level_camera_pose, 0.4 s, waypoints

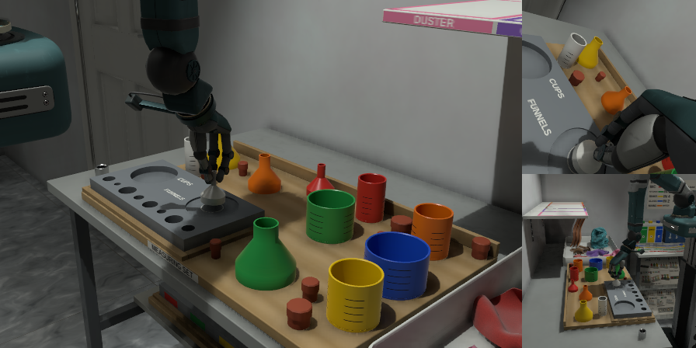R -85 367 927, 0 100 0, 48 0 88, 0, tips 15 40 124, 21 53 125, 4 55 125. Base. Camera 477, 0 37 93, 100 -1 0
R479592482500600500548500588000t500500500i500500500m500500500 B500500500

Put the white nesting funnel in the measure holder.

R478594482500600500548500588001t498505498i500498499m500497498 B501500500
